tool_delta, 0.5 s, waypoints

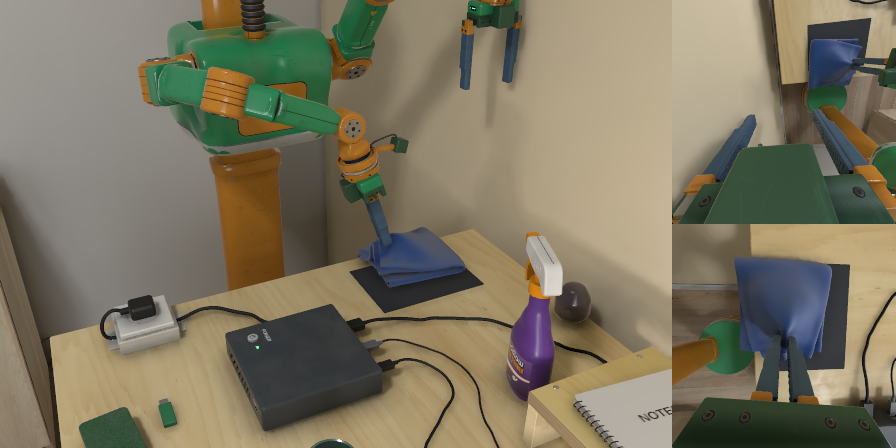R 75 613 1051, 29 96 4, 32 -6 -95, 9. L 265 364 1183, 0 100 0, -91 0 -40, 80. Camera 1420, -1 49 87, 100 2 0

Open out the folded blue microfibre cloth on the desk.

R532512446501514500498 L500500500500500500464
